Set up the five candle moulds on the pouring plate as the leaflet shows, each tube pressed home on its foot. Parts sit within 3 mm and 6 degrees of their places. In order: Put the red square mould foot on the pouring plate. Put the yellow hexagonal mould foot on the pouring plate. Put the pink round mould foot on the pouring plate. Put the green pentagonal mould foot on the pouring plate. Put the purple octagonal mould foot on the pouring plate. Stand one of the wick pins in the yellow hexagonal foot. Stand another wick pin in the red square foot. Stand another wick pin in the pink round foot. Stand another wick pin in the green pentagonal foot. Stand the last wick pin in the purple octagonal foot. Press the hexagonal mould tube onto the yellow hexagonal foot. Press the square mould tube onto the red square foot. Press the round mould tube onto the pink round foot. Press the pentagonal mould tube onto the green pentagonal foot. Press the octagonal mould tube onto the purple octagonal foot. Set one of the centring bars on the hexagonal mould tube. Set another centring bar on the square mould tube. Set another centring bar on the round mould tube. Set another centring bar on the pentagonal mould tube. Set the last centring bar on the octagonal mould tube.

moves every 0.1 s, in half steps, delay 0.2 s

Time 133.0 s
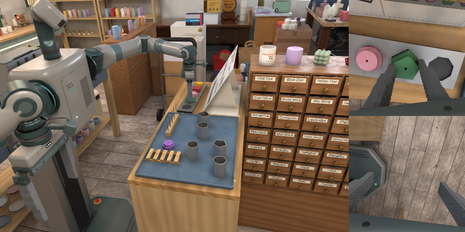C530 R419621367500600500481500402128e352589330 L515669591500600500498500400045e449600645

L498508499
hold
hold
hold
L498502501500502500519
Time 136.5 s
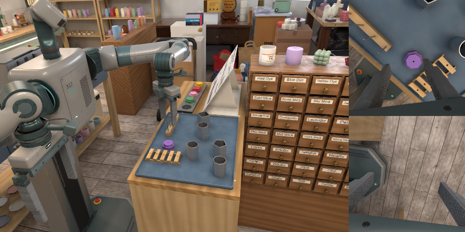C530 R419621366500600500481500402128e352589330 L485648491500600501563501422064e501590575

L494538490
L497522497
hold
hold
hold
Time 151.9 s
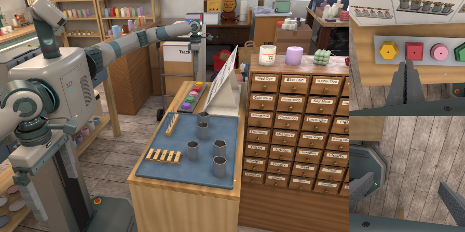C530 R419621367500600500481500402128e352589330 L529643635500600498484498401002e445592648

L515504537
L507504519
hold
hold
hold
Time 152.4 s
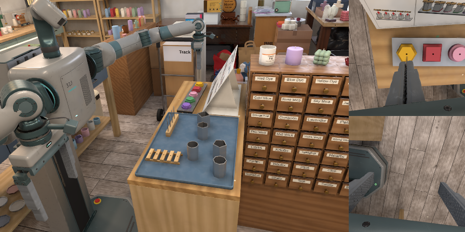C530 R419621367500600500481500402128e352588330 L533644646501600499482499402002e449592646

hold
hold
L499498498
L499496496
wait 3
L498498499
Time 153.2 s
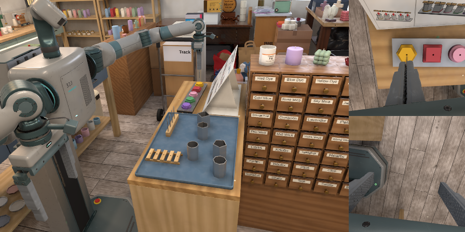C530 R419621367500600500481500402128e352588330 L533644645501600500482500402002e449592646

L498502499
L496508501
L496512501
L496514501
L498514499
L498514499
L498512499
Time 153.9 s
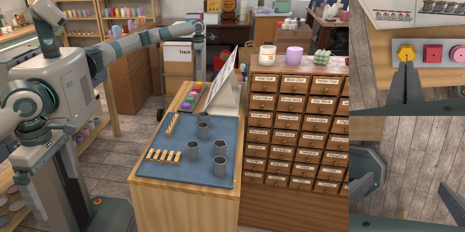C530 R419621367500600500481500402128e352588330 L533646645501600500482500402002e449592646

L498512499
L498512501
L496512501
L496514501
L498514499
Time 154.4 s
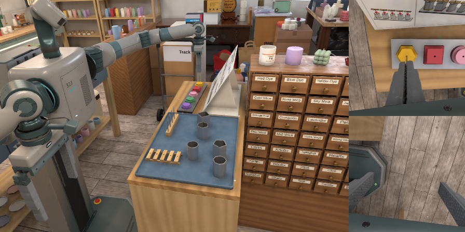C530 R419621367500600500481500402128e352588330 L533649645501600500482500402002e448593646

L498514499
L498512499
L498512499
L498512499
L498512499
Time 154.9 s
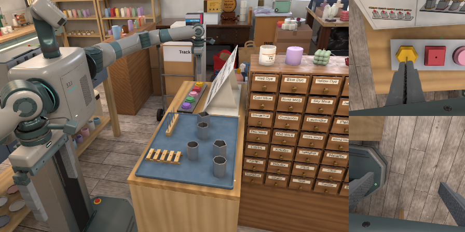C530 R419621367500600500481500402128e352588330 L533652645501600500482500402002e448594646

L498508499
L498504499
hold
hold
hold
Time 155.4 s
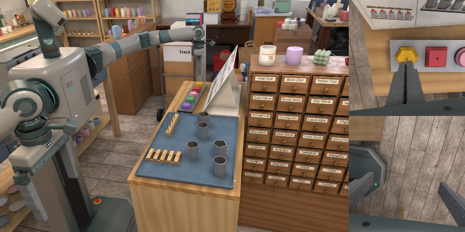C530 R419621367500600500481500402128e352588330 L533655645501600500482500402002e448595646

L498498499500500500518
hold
hold
hold
L496494499
L496482499
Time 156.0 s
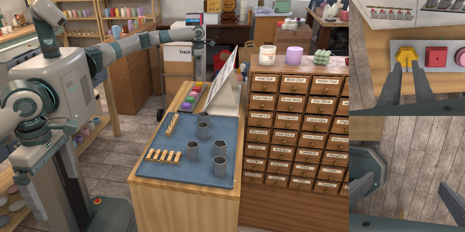C530 R419621367500600500481500402128e352588330 L533655645501600500482500402020e448595646

L496464499
L498436499
L496416493
L488408468
L475416438
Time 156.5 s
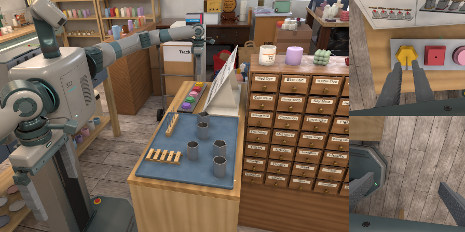C530 R419621367500600500481500402128e352588330 L533651645501600499482500402020e448594646

L462444403
L451472381
L446496370
L443506365
L445510363
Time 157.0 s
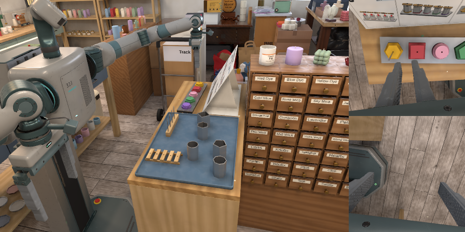C530 R419621367500600500481500402128e352588330 L528637633501600500482500402020e447591647

L444512361
L444512361
L442514358e528502487
L444514361e536502481
L445514363e544502474
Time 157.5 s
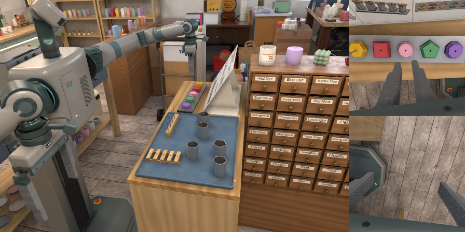C530 R419621367500600500481500402128e352588330 L518638606501600501482501402020e446592647

L443514363e552504468
L444512361
L442512358
L442512358
L444512361
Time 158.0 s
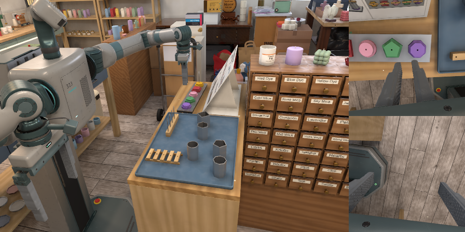C530 R419621367500600500481500402128e352589330 L507641579501600501482501402020e454593643

L447512366499500502500
L450512375e584504425
Re502498499 L455512389
L464510410
L471508430
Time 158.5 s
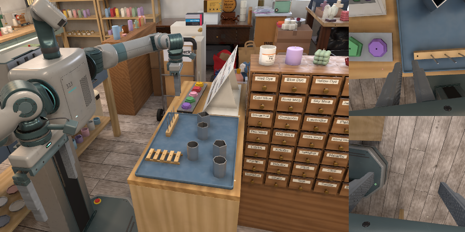C530 R419621367500600500481500402128e352589330 L497644551501600501482501402020e470595630

L478510457498500501500
L486508476
hold
L497502497
hold
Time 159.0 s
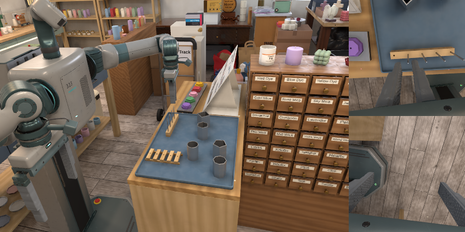C530 R419621367500600500481500402128e352589330 L491646538500600501482501402020e479594620

hold
hold
hold
hold
L498500506
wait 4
